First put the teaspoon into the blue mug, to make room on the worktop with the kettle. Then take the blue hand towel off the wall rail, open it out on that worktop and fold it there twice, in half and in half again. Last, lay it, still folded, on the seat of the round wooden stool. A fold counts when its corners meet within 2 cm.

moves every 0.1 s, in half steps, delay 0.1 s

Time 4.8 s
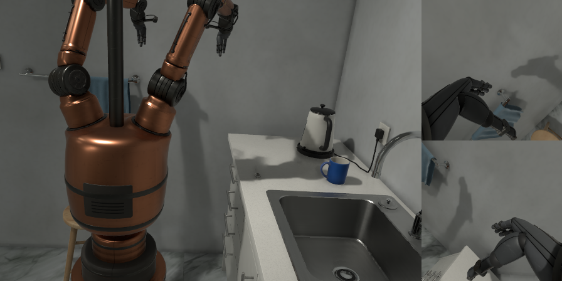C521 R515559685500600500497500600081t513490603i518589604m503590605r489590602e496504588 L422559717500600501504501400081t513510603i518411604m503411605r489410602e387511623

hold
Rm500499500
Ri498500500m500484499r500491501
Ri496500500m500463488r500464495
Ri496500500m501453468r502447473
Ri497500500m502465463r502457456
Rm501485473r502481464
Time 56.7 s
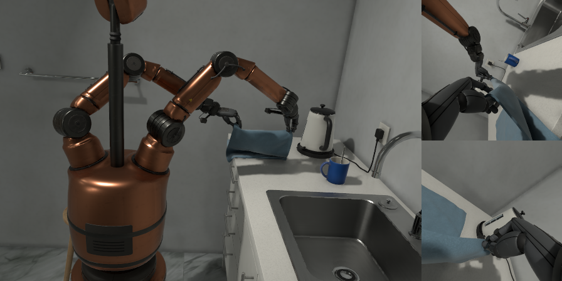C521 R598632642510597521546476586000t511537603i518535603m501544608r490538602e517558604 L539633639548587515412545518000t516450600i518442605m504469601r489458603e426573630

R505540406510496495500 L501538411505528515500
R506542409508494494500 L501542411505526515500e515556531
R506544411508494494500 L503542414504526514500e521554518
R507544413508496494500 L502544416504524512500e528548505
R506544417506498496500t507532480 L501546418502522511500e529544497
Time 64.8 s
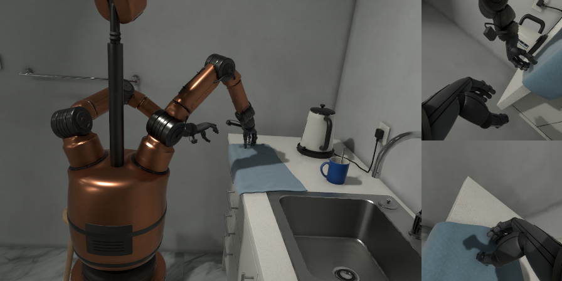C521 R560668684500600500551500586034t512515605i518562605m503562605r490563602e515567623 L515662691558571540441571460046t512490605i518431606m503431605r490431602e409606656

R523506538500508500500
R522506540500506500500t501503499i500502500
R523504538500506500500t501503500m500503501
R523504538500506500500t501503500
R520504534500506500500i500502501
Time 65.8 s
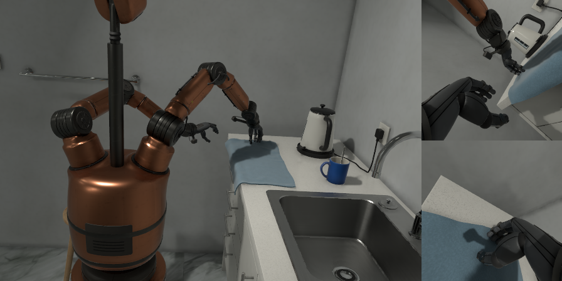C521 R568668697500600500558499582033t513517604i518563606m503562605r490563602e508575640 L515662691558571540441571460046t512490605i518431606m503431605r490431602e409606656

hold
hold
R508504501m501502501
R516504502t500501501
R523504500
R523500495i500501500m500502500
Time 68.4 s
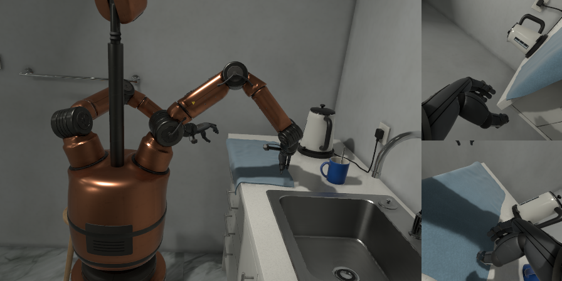C521 R586661598500600500522500598034t513516605i518563606m503562606r490563602e529568597 L515662692558571540441571460046t512490605i518431606m503431605r490431602e409606656

R500498500
R500498500
R499500504
R494506523
R491510544
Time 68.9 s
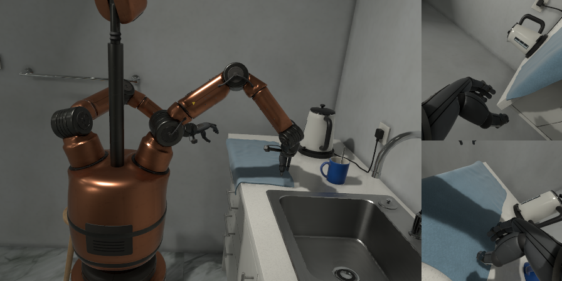C521 R585661599500600500522500598034t513516605i518563606m503562606r490563602e529568597 L515662692558571540441571460046t512490605i518431606m503431605r490431602e409606656

R489512549500502500500
R490514547
R490516541e495496507
R492518535
R495518526500502500500
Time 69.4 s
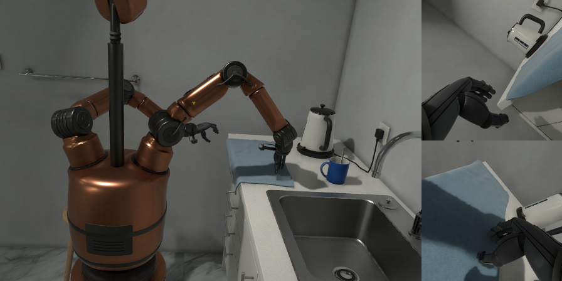C521 R582666612500600500523500597034t513516605i518563606m503562606r490563602e527567601 L515662692558571540441571460046t512490605i518431606m503431605r490431602e409606656

R496518518
R506510508500498500500
R516506503500494500500m500501500
R523506502500494500500t500500499i500501500
R525506500500494500500m500502500
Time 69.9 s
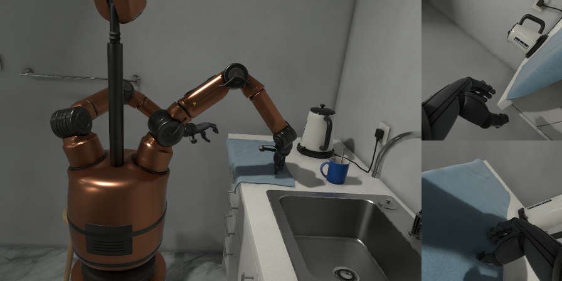C521 R585668615500600500521500598033t513516605i518562606m503562605r490563602e529570603 L515662692558571540441571460046t512490605i518431606m503431605r490431602e409606656

R526506498500494500500
R522504497500494500500
R513504498t499500500
hold
hold
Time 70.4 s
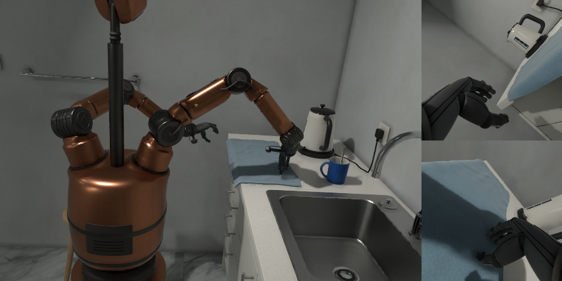C521 R589668615500600500517500599034t513516604i518562605m504563605r490563602e532574603 L515662692558571540441571460046t512490605i518431606m503431605r490431602e409606656

L500500500
Rt498501501
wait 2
Rt499500500m499501501
hold
R503498503i500501499 L502502501
R503476516 L509506505
R505458535500504500500i500501500 L516508510
R507456560500510500500i500500501m501500500 L515508512
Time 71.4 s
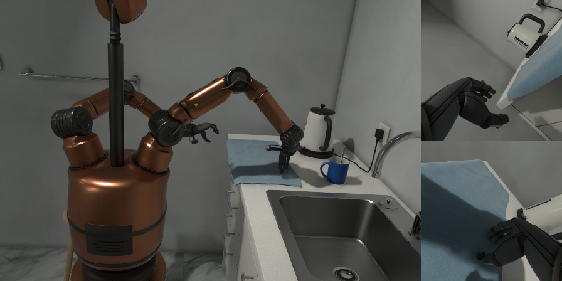C521 R589666617500600500517500599034t512516605i518563605m503563606r490563602e531572604 L516663692558571540441570460046t512490605i518431606m503431605r490431602e409607656

R507466583500514500500t501500500 L513508511
R511478601500518500500i500499500 L515510512
R512486612500520500500 L515510512
R512488617501520498500 L516510510
R513488619501520498500 L515508512
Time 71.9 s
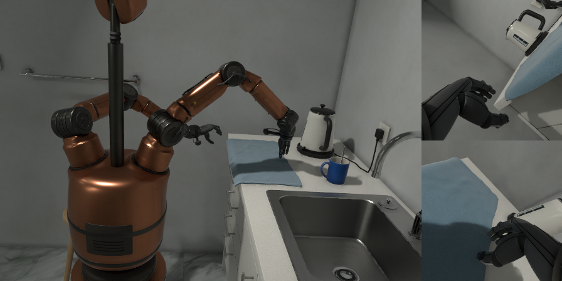C521 R592658643500600500532500595034t513516605i518563605m504563606r490563602e524569614 L521666696558571540441570460046t512490605i518431606m503431605r490431602e414612655

R513490619500520500500 L515510512
R513492619500520500500 L515510512
R513494619501520498500 L516508510
R510496616503518499500 L516508510
R510500611503516499500 L517510512501500498500
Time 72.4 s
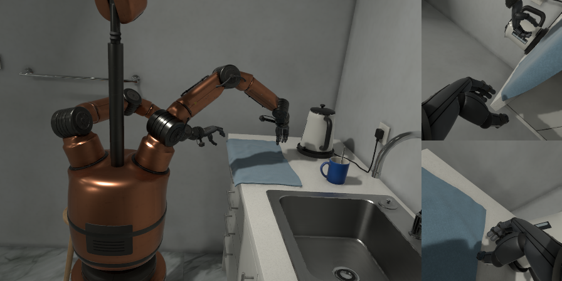C521 R595656673500600499548501588034t513516605i518563605m504563606r490563602e521576628 L525668699558571540441570460046t512490605i518431606m503431605r490431602e418616653

R508504609501514498500 L517510512
R505510608500510500500 L516510510
R502514592502508501500 L512506508
R502510549 L507504505
hold
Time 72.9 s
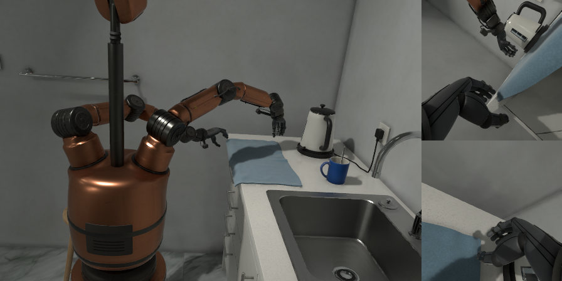C521 R597658702500600500558501582034t513516605i518563605m504563606r490563602e520597642 L529671702559571540442571460046t512490605i518431606m503431605r490431602e422622651

hold
hold
hold
R499514497 L511500500
R497530497 L519500500
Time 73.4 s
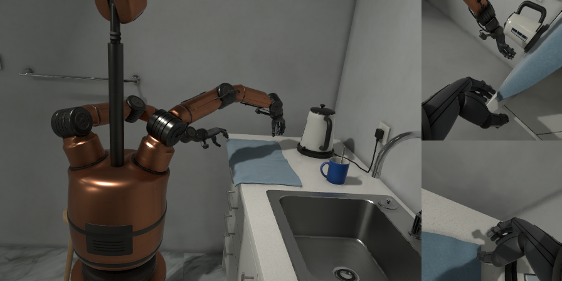C521 R597658704500600500558500581034t513516605i518563605m504563606r490563602e520599643 L529671702558570540442571460046t512490605i518431606m503431605r490431602e423623650

R497534497 L523500502
R499530497 L521500501
R499526497 L519500500
R498522499 L515498499
R500512500 L509500499
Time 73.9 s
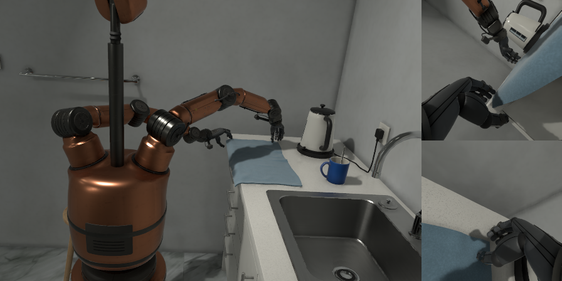C521 R596666703500600500558500581034t513516605i518563605m504563606r490563602e520601643 L535672702558571540442571460046t512490605i518431606m503431605r490431602e428627647

hold
hold
Rt500506499i500495500m500494499r500495500 Lt500495500i500505500m500505500r500505500
hold
Rt500505500i500495500m500494500r500495500 Lt500495500i500506500m500505500r500505500
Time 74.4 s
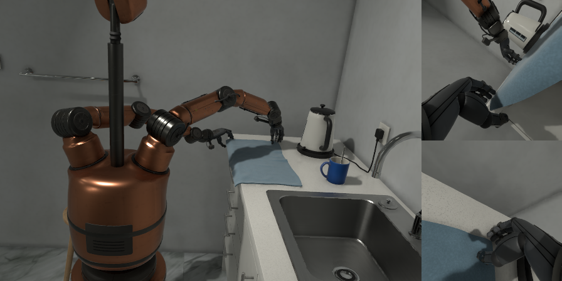C521 R596668703500600500558500581027t513520604i518559605m504559605r490560602e520602644 L536672702558571540442571460039t513487605i518435606m503435605r490435602e429628646

Rt500503500i500495500m500495500r500495500 Lt500495500i500506500m500505500r500504500
Rt500503500i500495500m500495500r500495500 Lt500495500i500507500m500505500r500504500
R500500500t500504500i500495500m500495500r500495500 Lt500495500i500507500m500505500r500504500
Rt499504500i500495500m500495500r500495500 Lt500495500i500508500m500506500r500504500
Rt499505500i500495500m500495500r500495500 Lt500494500i499509499m500506500r500504500
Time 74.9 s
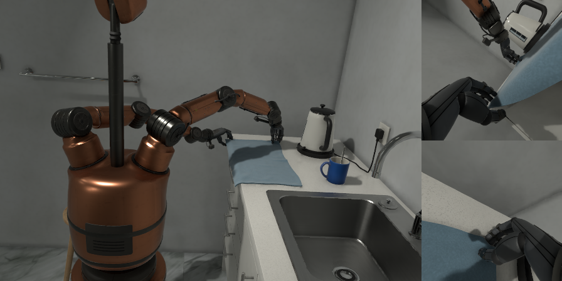C521 R596668703500600500558500581017t513523605i518553605m504552605r490553602e520602644 L536671702559570540442571460028t513481605i518439606m503440606r490440602e429627646

Rt499505500i500495500m500495500r500495500 Lt500494500i499505499m500506500r500504500
Rt500506500i500495500m500495500r500495500 Lt500495499m500507499r500504500
Rt500506500i500495500m500495500r500495500 Lt500494500i500503499m500507499r500504500
Rt499507500i500494500m500495500r500495500 Lt500495500m500503499r500504500
Rt499508499i500494499m500494500r500495500 Lt500496500r500504500
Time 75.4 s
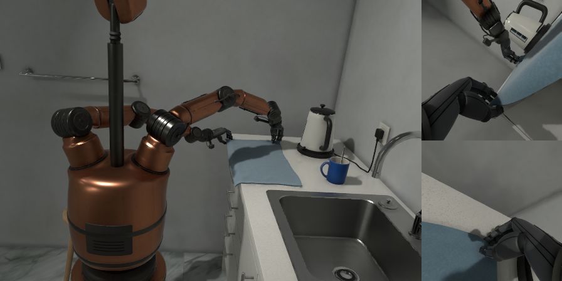C521 R596668703500600500558500581006t513527605i518546606m504545606r490545602e520602644 L536671703559570540442571460017t513472605i518441606m503443607r490446602e429627646

Rt499505499i500493498m500494500r500495500 Lt500495500r500504500
Rt500512497m500497498r500495500 Lt500495500r500504500
Rt502526490i498487495m500494496 Lt500495500r500504500
Rt504538481i497480490m501490493 Lt500495500r500504500
Rt505541477i498477488m501488493 Lt500495500r500504500
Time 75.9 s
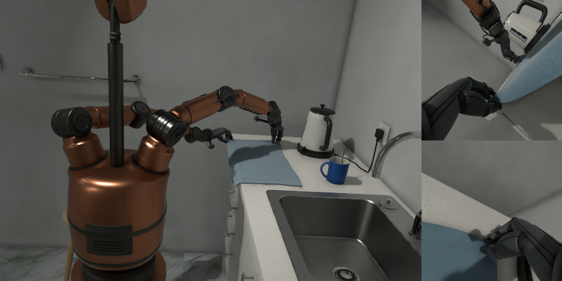C521 R596668703500600500558500581002t512529606i516543606m503543606r490539602e520602644 L536671703559570540442571460011t513465605i518441606m503443606r490452602e429627646

Lt500494499
Lt501486494i499511497m501507497r500496500
Lt503473487i499520494m501513496r500497500
Lt504469480i499525491m501515494
Lt504472482
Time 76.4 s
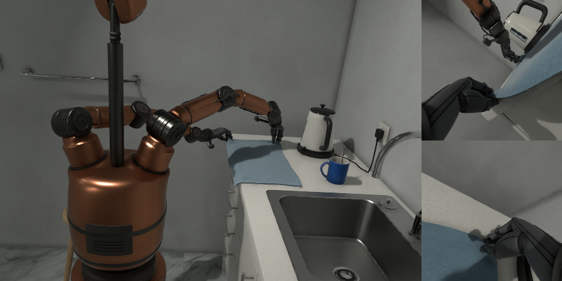C521 R596668703500600500558500581001t513529606i518543606m504543606r490539602e520602644 L536671703559570541442571460000t513454602i518443606m504445606r490452602e429627646

hold
hold
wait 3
R500482494 L501486492
R500462489e497466490 L500468487
R501452485e498462489 L498454487t503476485i499522492m500511496
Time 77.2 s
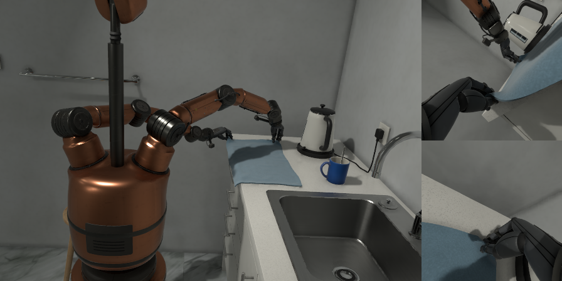C521 R596664702500600500558500581001t513529606i518543606m504543606r490539602e520599643 L536668701559570540442571460000t514454602i518443606m504446605r490452602e428623647

R501454485e497468490 L498456487t503477486
R501472492 L499472491t503476485
L499492497
Lt503475484
Lt503474483i499522491m501511495
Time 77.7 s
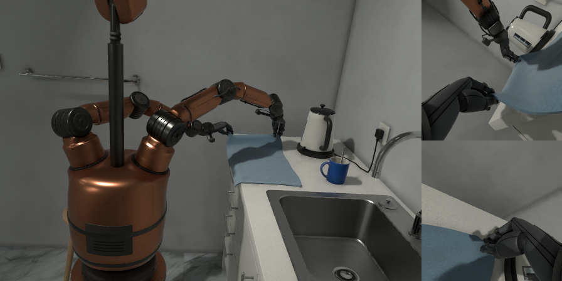C521 R596658700500600500558500581001t513529606i518543606m504543606r490539602e520594641 L536662699559571540442571460000t514454602i518444606m503447605r490452602e427617647

Li499523491
Lt503473482
hold
Lt501473482
R500494494 L499494496502502501500
R500478468501498498500 L499474472502508505500
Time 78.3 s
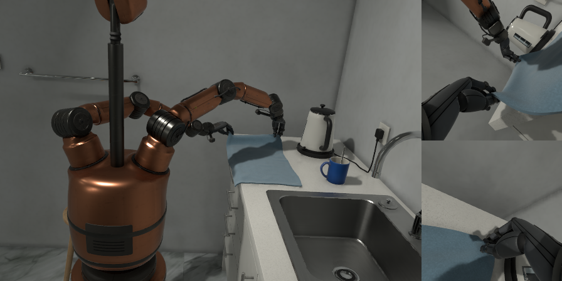C521 R596658700500600500558500581001t513529606i518543606m504543606r490539602e520594641 L536662699559571540442571460000t517454602i522444606m504449605r490452602e427617647

R502462441503498497500 L500452445502514507500
R500450426506498496500 L500440432503516510500
R501448424508496496500 L501440430504518512500
R501446424507496498500 L501440430504520512500
R502442422505496498500 L499436430502522511500
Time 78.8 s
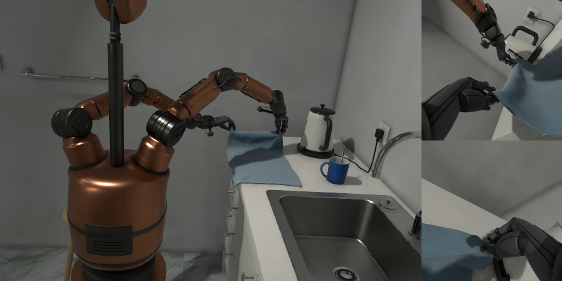C521 R597648686503600505556495583001t513530606i518543606m504543606r490539602e518578633 L537650686558574535432567470000t517454602i522444606m504449605r490452602e425601647

R501438420506496496500 L500436428504524512500
R502438416508494494500 L500436426506526513500
R504442415508494494500 L501442424505526515500
R504448415508494496500 L501448424505528517500
R502462416510494497500 L501462424505530517500
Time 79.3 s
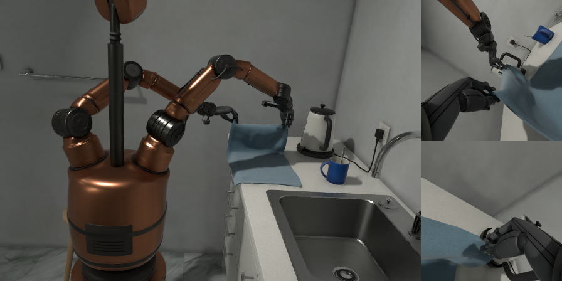C521 R598631662507599513551486585001t513530606i518543606m504543606r490539602e516561613 L537632663555580525419558492000t518454602i522444606m504450604r490452602e421579639

R503476414510494495500 L502474422505532517500
R503490412511494493500 L502490422505532517500
R505504413509494493500 L502504422505532517500
R504522415508494494500 L501522424507532517500
R505538419510494495500 L502536427507530517500
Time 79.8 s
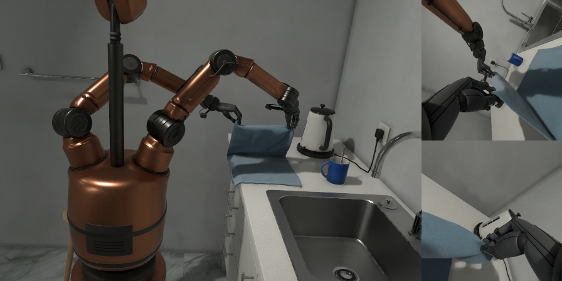C521 R598627642511597522546476585001t513530605i518544606m504543606r490539602e516557603 L538628643548586515413546517000t518454602i522444606m504451604r490452602e422576636

R507550420510496495500 L502548429505528517500
R506556422508496494500 L501556430504528514500
R505560425508496496500 L500560434504526514500
R505562430508496496500 L499564436504524514500
R505562432506496494500 L498564438504524512500
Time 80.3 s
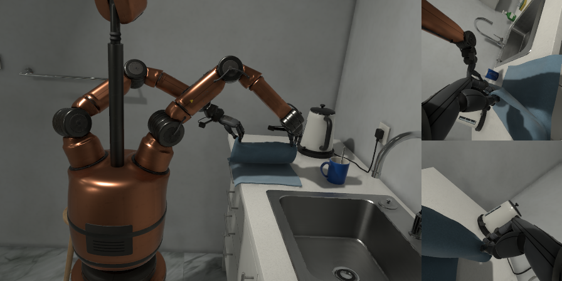C521 R599642619513594531541466585001t514530605i518544606m504543606r490539602e527566599 L539643623538592508415531543000t518453602i522444606m504452603r490452602e431583633

R506560434506496494500 L499562442504522512500
R506556441506496496500 L498558446502520511500
R507552445505498498500 L499554449502518511500
R507548450505498498500 L498548453503516510500e528522480
R506542453505498498500 L496546456504514508500e523520483
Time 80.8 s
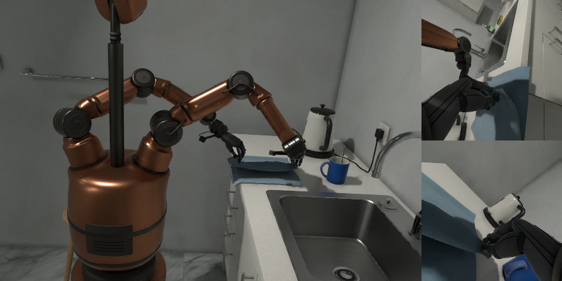C521 R599656605515592536537461584001t514530605i518544606m504543606r490538602e535577595 L540657609530595505421522557000t518453602i521443606m504453603r490452602e437589631

R504536457503498497500 L495542460502512507500e520520486
R504530463501500496500 L495534466500510506500
R505518479501500496500 L495520479
L494510492
hold
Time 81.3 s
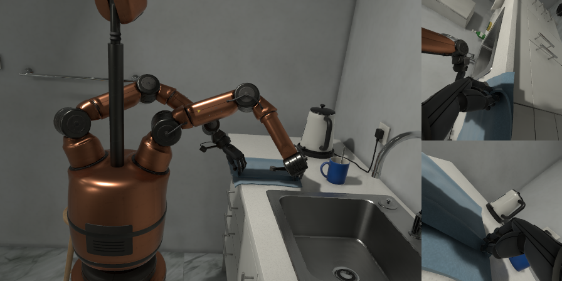C521 R599665595516591539535458584000t514530605i518544606m504543606r490538602e541586590 L540665600527596505425518564000t518453602i521443606m504453603r490452602e442593627

R507500498
Lm500504498
R506498494 L496506494
R506498489 L495506490
R507498486 L494504487
R507498486t504538478 L493504489t499475483
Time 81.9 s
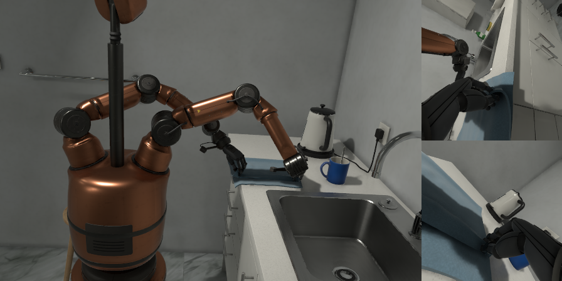C521 R599665594516591539535458584000t514530605i518544606m504543606r490538602e541587589 L540666599527596505425518564000t519452602i521443606m504454602r490452602e443593626

Rt502528487i498486494m500495496r499506501 L494506492t497487491i496517494m500498500r499497501
Rt499504497i500505500m499510500r499514501 Lt495512501i497505498m500489503r499491501
Rt498488499i500516500m499516500r500521500 Lt495526503i498496499m500485503r500490500
Rt498484499i499517499m499518499r500515499 Lt495532503i500495499m500483503r501492499
Rt498482500i499516498r501507499 Lt496527501m500489501r500492499
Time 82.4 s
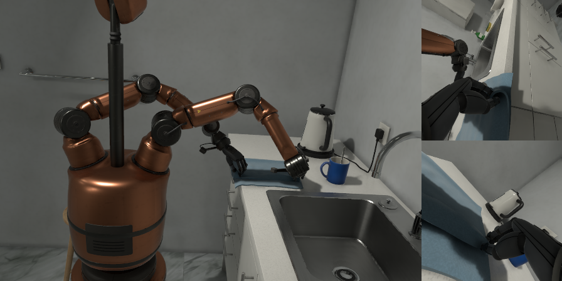C521 R600665592517591539534458584015t514526604i518553606m503555606r489555603e541587589 L540666597526596504425517564012t515467604i518441605m504444605r489444602e443593626

Rt499492500i500507499m500505499r501506499 Lt498513500i500496500m500495500r500494500
Rt500498500i500502500m500501500 Lt500503500m500499500
R499498496t500501500i500499500r500504500 L501498498t500499500
R500488477 L496486486m500501500
R502480458i500499500 L493476472i500499501
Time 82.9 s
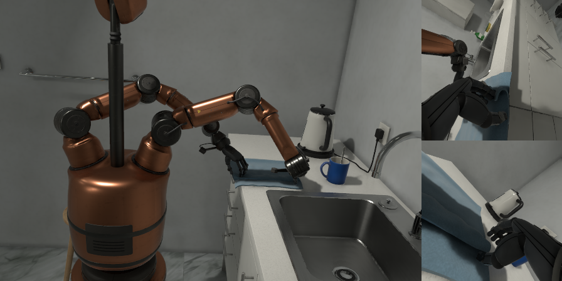C521 R600664591517591539534458584035t512516604i517563605m503563605r490563602e541587588 L540666597526596504425517564035t513485604i518437605m504437605r490437602e443591625

R501474456499500502500 L487472472493498495500i500500501
R497472465497502503500 L483474483486498491500i500501500
R494468481495502502500 L480478495479498488500
R491468490493504502500 L478480503474498484500
R491468497492504504500 L474482508469496481500i500501500
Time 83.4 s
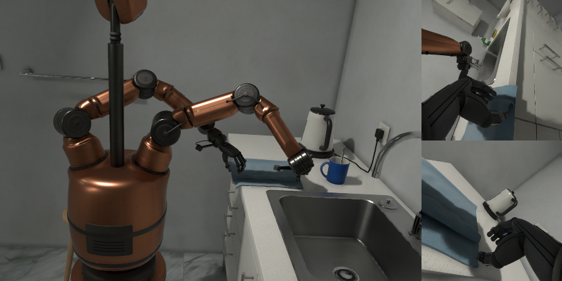C521 R600658583516592537536460584034t512516604i517563605m503563605r490563602e540585585 L536659592532595496426527561035t513484604i518437605m504437605r490437602e438590630

R488468504492504504500 L472482513465496479500
R487468506490504503500 L473482516463496479500
R487470506490504505500 L476482515465496479500
R492480504 L484488509477498486500
hold
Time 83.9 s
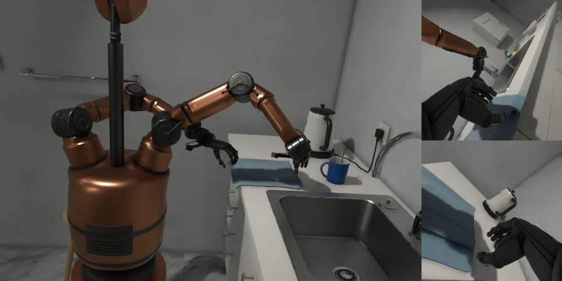C521 R597650583514595529541468586034t512516604i517563605m503563605r490563602e535575588 L530654595550581470432558545034t513484604i518438605m504437605r490437602e423612650

hold
hold
hold
R498498499
R498498499
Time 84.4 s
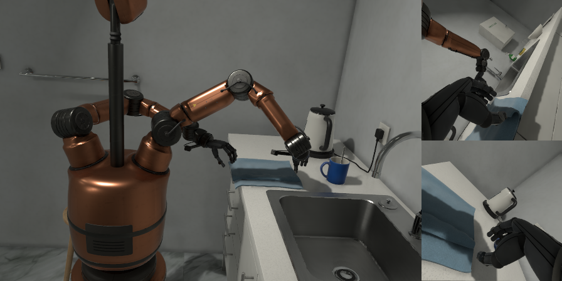C521 R597649583513595528541469586034t512516604i517563605m503563605r490563602e534574589 L529654595552579467434561543034t513484604i518438605m504437605r490437602e421616651

L497500501
hold
hold
hold
R504508514490496503500t500495500i500505500m500505500r500505500 L510506497512502508500t500505500i500495500m500495500r500495500
R509516529483492507500 L519510494526504516500
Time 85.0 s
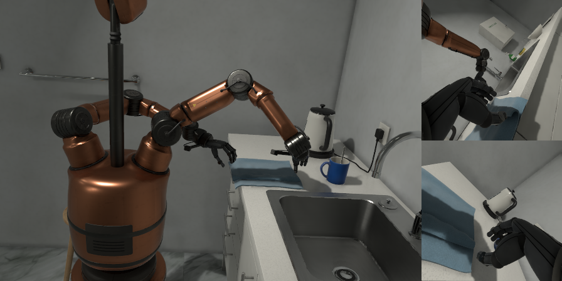C521 R597649583513595528541469586034t512516604i517563605m503563605r490563602e534574589 L529654595552579467434561543034t513484604i518438605m504437605r490437602e421616651

R512520532480490508500 L524512493532504518500
R511520529480492508500 L522512493529502519500
R510518531481492506500 L522510493530502517500
R508520530483492507500 L522510493528502516500
R508524526485492507500 L520514492524502515500
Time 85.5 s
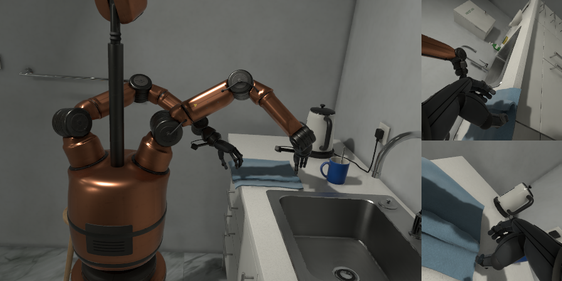C521 R599654592505599510534489593044t512511604i517567605m503568605r490568602e535576597 L535658594536593490427534559044t512489604i518433605m504433605r490432602e436592634

R507526522485492505500 L517518493521502512500
R505526515490496503500 L515522495516502510500
R502530511493498502500 L513526494511502506500
R502534507 L510530495506500502500
R499532502 L508530496502500501500
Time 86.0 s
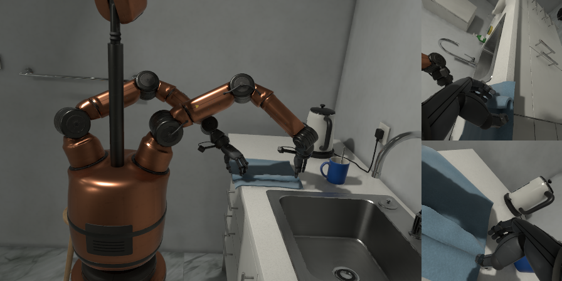C521 R601661596500600501531499595044t512511604i517567605m503568605r490568602e536580600 L539663592527596503426518564044t512489604i518433605m504433605r490432602e443590624

R498520499 L505520498
hold
hold
hold
Lm500499501
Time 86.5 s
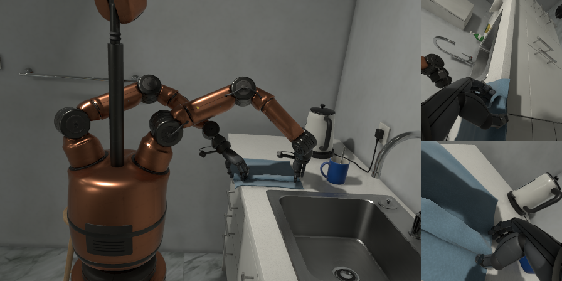C521 R600666596501600500531500595044t512511604i517567605m503568605r490568602e538583601 L540668592526596504426518564044t512489604i518433605m504433605r490432602e445593623

hold
Rt500505500i500495500m500495500r500495500 Lt500495500i500505500m500504500r500505500
Lm500505500
Rt500505500i500495500m500495500r500495500 Lt500495500i500505500m500505500r500505500
Rt500504500i500495500m500495500r500495500 Lt500496500i500505500m500505500r500505500
Rt500504500i500495500m500495500r500495500 Lt500496500i500505500m500505500r500505500
Rt500504500i500495500m500495500r500495500 Lt500496500i500505500m500505500r500505500
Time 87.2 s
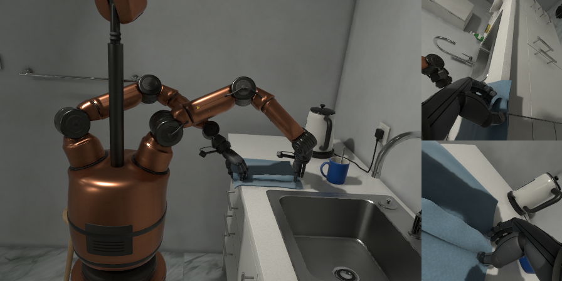C521 R600666596501600500531500595033t513516604i517562605m503562605r490562602e538583601 L540668592526596504426518564033t513484604i518438605m504438605r490438602e445592623

Rt500504500i500495500m500495500r500495500 Lt500496500i500505500m500505500r500505500
Rt500504500i500495500m500495500r500495500 Lt500496500i500505500m500505500r500505500
Rt500504500i500495500m500495500r500495500 Lt500496500i500505500m500504500r500505500
Rt500504500i500495500m500495500r500495500 Lt500496500i500506500m500504500r500505500
Rt500504500i500495500m500495500r500495500 Lt500496500i500506500m500504500r500505500
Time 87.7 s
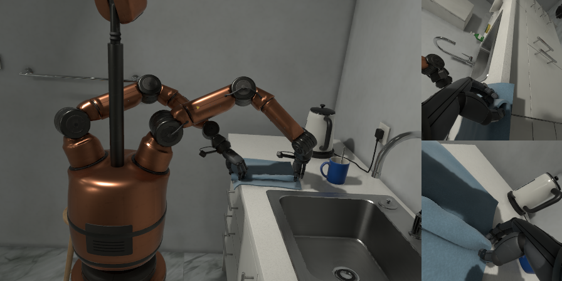C521 R600666596501600500531500595020t513521604i517555605m503554605r490554602e538583601 L540667592527596504426518564021t513478604i518446606m503444605r490445602e445592623

Rt500505500i500494500m500495500r500495500 Lt500496500i500506499m500504500r500506500
Rt499505500i500494500m500494500r500495500 Lt500496500i500507499m500504500r500506500
Rt499505500i500493500m500494500r500495500 Lt500496500i500506500m500504500r500506500
Rt499506499i500492499m500494499r500495500 Lt500496500m500504500r500506499
Rt499507499i500491498m500494499r500495500 Lt500495500i500505499m500500501r500506499
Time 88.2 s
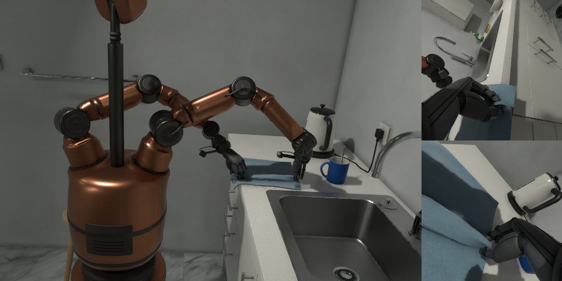C521 R600666596500600500531500595010t513525605i518549607m503547606r490546602e538583601 L540667592527596504426518564008t513473604i518454605m503449605r489453603e445592623

Rt499504499i500491497m500494499r500495500 Lt500495500i500506498m500499500r500506499
Rt500503500m500494500r500495500 Lt500495500r500506500
Rt500511497i499493498m501498499 Lt500494500
Rt502526490i498487494m501495496 Lt500493500i499501500
Rt504538482i497480490m501491494 Lt500491499
